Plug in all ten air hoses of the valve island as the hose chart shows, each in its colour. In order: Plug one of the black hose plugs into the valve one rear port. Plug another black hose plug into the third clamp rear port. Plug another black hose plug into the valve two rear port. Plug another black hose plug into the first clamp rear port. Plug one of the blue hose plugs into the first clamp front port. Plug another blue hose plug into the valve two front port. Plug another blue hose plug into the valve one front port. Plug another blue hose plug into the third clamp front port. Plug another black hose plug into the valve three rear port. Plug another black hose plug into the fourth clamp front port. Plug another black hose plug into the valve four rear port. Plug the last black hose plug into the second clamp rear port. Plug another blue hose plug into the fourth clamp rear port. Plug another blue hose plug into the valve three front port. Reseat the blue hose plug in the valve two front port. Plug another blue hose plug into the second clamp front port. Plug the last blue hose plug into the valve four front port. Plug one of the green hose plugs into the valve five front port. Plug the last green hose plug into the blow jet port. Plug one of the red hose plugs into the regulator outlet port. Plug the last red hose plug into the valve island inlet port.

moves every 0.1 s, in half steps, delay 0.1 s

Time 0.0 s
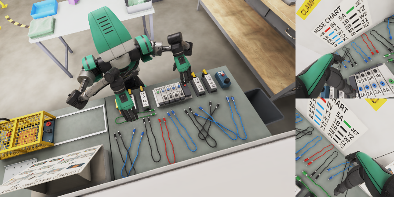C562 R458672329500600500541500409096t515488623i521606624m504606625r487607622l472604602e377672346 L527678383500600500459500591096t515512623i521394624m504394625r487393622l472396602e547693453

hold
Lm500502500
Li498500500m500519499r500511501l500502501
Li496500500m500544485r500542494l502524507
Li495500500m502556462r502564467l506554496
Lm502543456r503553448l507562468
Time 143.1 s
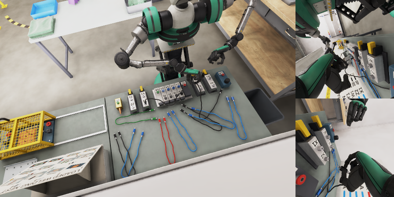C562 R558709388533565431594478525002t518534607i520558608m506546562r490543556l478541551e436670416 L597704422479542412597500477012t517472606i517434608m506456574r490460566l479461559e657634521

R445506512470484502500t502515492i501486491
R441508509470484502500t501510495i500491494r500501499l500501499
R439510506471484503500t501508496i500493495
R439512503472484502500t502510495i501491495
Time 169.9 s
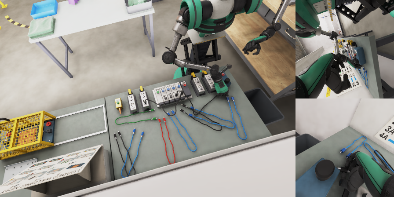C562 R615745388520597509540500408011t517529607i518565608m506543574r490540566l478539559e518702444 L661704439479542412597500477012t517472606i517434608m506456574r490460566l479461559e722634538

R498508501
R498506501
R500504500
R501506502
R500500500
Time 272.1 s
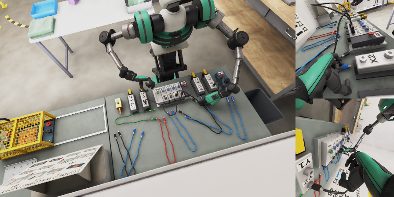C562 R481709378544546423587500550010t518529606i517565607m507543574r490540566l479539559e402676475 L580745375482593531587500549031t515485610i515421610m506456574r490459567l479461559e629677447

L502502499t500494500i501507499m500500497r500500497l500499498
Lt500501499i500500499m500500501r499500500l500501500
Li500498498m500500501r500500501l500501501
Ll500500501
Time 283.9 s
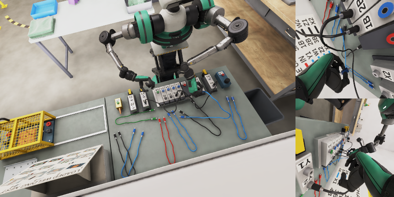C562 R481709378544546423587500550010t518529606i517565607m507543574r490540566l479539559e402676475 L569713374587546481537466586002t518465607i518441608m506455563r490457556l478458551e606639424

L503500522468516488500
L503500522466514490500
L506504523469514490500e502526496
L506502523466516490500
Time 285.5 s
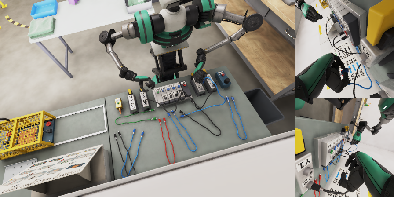C562 R481709378544546423587500550010t518529606i517565607m507543574r490540566l479539559e402676475 L576713395541519411591504542002t518465607i518442608m506455563r490457556l478458551e647653470

L549502546502534499500
L554506543505528497500e494508687
L553508538508522497500e477502650
L554510533508520497500e476492609
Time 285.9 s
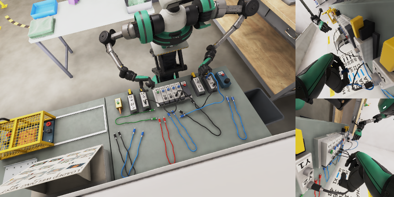C562 R481709378544546423587500550010t518529606i517565607m507543574r490540566l479539559e402676474 L585713404521520404598503522002t518465607i518442608m506455563r490457556l478458551e647655508

L549518529509520496500t501482489i503515491
L539528521509520496500
L523528508
L508526502502504499500
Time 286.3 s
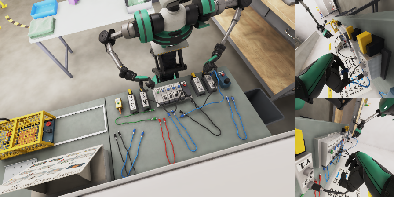C562 R481709378544546423587500550010t518529606i517565607m507543574r490540566l479539559e402676474 L592717409508525403600500509002t518465607i519442608m506455563r490457556l478458551e645653516

L502514499
hold
hold
hold
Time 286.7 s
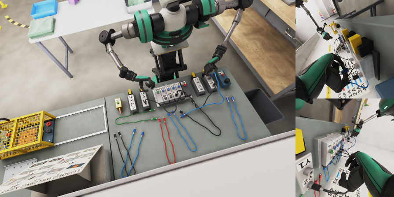C562 R481709378544546423587500550010t518529606i517565607m507543574r490540566l479539559e402676474 L593720409508525404600500508002t518465607i519442608m506455563r490457556l478458551e645653515

hold
hold
L501498497
hold
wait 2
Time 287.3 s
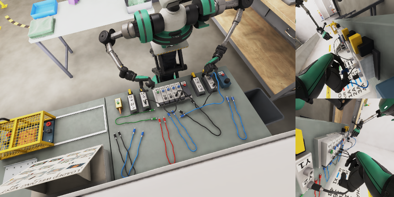C562 R481709378544546423587500550010t518529606i517565607m507543574r490540566l479539559e402676474 L593720409508525404600500508002t518465607i519442608m506455563r490457556l478458551e645653514

L499500503498500501500
L499504503492500503500t502482488
L502508503488500504500
L504508502485500506500
L504508502485500506500
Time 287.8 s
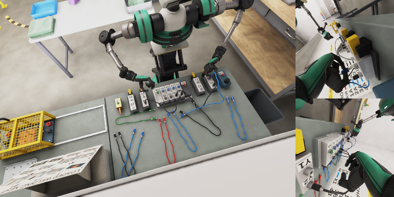C562 R481709378544546423587500550010t518529606i517565607m507543574r490540566l479539559e402676474 L593721409508518402600503508002t518465607i519442608m506455563r490457556l478458551e646654512

L501508502485500506500
L502508503488500504500
L501508502
L500508500
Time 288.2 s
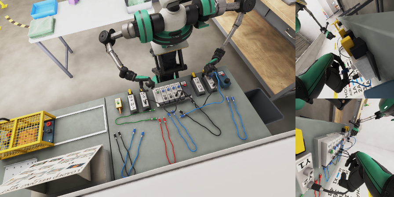C562 R481709378544546423587500550010t518529606i517565607m507543574r490540566l479539559e402676474 L594722410507511401599506508002t518465607i519442608m506455563r490457556l478458551e647655507

L500506500
L500506500
L500506500
L500508500
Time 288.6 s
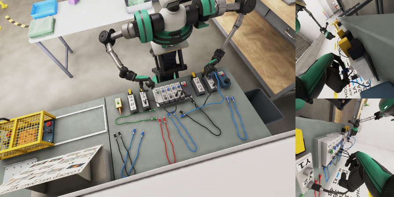C562 R481709378544546423587500550010t518529606i517565607m507543574r490540566l479539559e402676474 L594723410507511401599506508002t518465607i519442608m506455563r490457556l478458551e648655505

L500510500
hold
L500506500e500506500
hold
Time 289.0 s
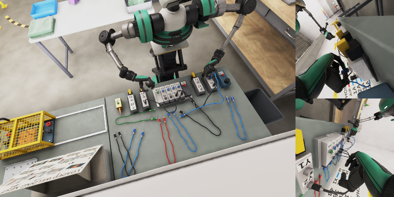C562 R481709378544546423587500550010t518529606i517565607m507543574r490540566l479539559e402676474 L593724410507510401599506508002t518465607i519442608m506455563r490457556l478458551e648656505

L500500500
hold
hold
hold
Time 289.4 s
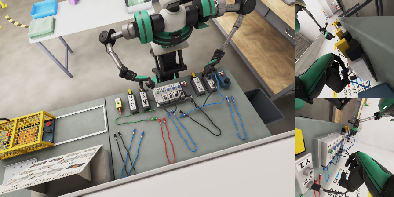C562 R481709378544546423587500550010t518529606i517565607m507543574r490540566l479539559e402676475 L594724410507511401600506508002t518465607i519442608m506455563r490457556l478458551e648656505

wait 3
L500502500
L500508500t503482487i502515492
L500514500
L501516502
L501516502
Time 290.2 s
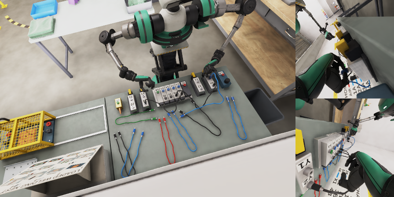C562 R481709378544546423587500550010t518529606i517565607m507543574r490540566l479539559e402676475 L593725410507510401600506508002t516464607i518442608m506455563r490457556l478458551e648656504

L501516502
L500514500
L500512500
L500514500
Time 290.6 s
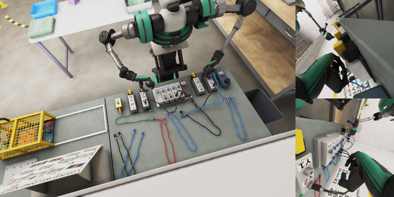C562 R481709378544546423587500550010t518529606i517565607m507543574r490540566l479539559e402676474 L593726410507510401600506508001t516464607i518442608m506455563r490457556l478458551e648657502

L503516501
L503516501
hold
Lt505483490i504516489
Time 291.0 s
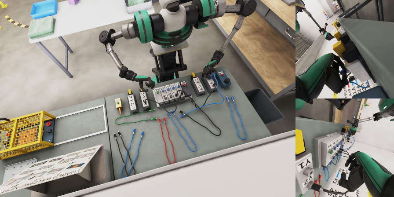C562 R481709378544546423587500550010t518529606i517565607m507543574r490540566l479539559e402676474 L593727410507510401599507508001t514464606i518442608m506455563r490457556l478458551e648657502

hold
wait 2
L500506500
L503500501
L503494501500500500500
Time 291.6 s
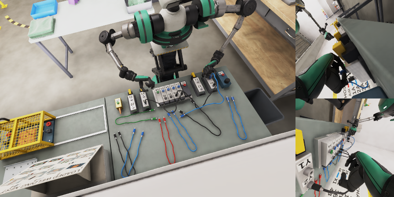C562 R481709378544546423587500550010t518529606i517565607m507543574r490540566l479539559e402676475 L593727410507511401599506508001t514464606i518442608m506455563r490457556l478458551e648657502

L502488499
L500486500
L500486500
L500492500
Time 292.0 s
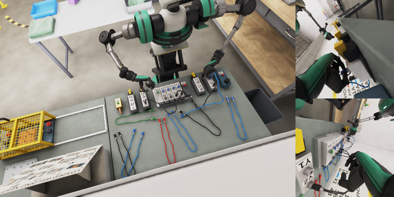C562 R481709378544546423587500550010t518529606i517565607m507543574r490540566l479539559e402676475 L594726410507511401599506508002t518465607i518442608m506455563r490457556l478458551e648656504

L499496498
hold
L500498500
hold
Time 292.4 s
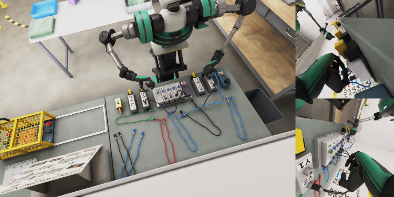C562 R481709378544546423587500550010t518529606i517565607m507543574r490540566l479539559e402676475 L594725410507510401599506508002t518465607i518442608m506455563r490457556l478458551e648656504

hold
L498500501t500487493i502511494
L498502501t500496498i501504498
Lt500501500i500499500
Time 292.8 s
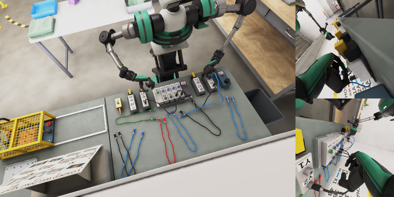C562 R481709378544546423587500550010t518529606i517565607m507543574r490540566l479539559e402676475 L593725410507510401599507508002t518465607i518442608m506455563r490457556l478458551e648656504

L499502503
L499496513t501502501i500498500
L498490526t501503501i500497500
L498484533t500506500i499494500m500501502r500501502l500501501e492484537
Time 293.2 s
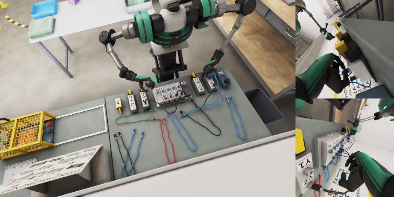C562 R481710378544546423587500550010t518529606i517565607m507543574r490540566l479539559e402676474 L593725412507510401599507508005t519467608i518440608m506455563r490457556l478458551e648656507

L498480533t499504499m500501506r500502503
Re499496498 L498474528m500502507r500503505l501502505e492476535
L498476526m500501507r500501506l500501503
L499484516m500500506r500500504l501502504
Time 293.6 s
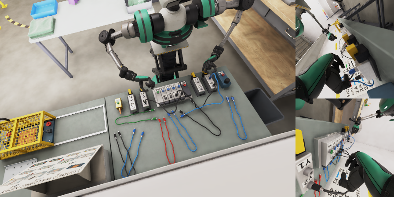C562 R481710378544546423587500550010t518529606i517565607m507543574r490540566l479539559e402675474 L593720418507511401599507508011t518471607i517435608m506457570r490460561l479460555e646652514

Lr500500504l501501503
Lr500500502
Lm500500501r500500502l500500502
Lr500500502
Ll500500501
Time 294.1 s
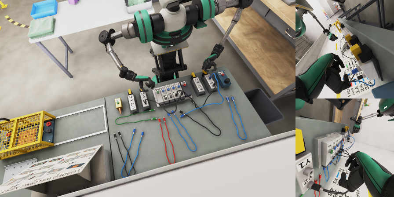C562 R481709378544546423587500550010t518529606i517565607m507543574r490540566l479539559e402675474 L593719419507510401599507508011t518471607i517434608m506457574r490459566l479461558e645651515

L496498498502500499500l500500501
L483490490506502498500
L465478481513504498500
L444466468523508494500
L431460460530510494500
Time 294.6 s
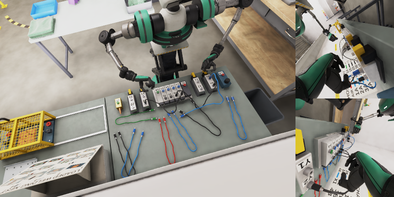C562 R481709378544546423587500550010t518529606i517565607m507543574r490540566l479539559e402675474 L588717416506516402600505507011t518472607i517434608m506457574r490459566l479461559e645650515

L429464454529508499500
L450478467519504504500
L476492483509502503500
hold
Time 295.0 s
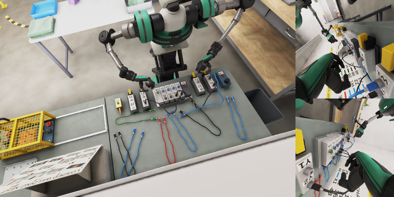C562 R481710378544546423587500550010t518529606i517565607m507543574r490540566l479539559e402675474 L576712409501532405600503503011t518472607i517434608m506457574r490459566l479461559e647652510

hold
hold
L500500500
L496498491501498504500
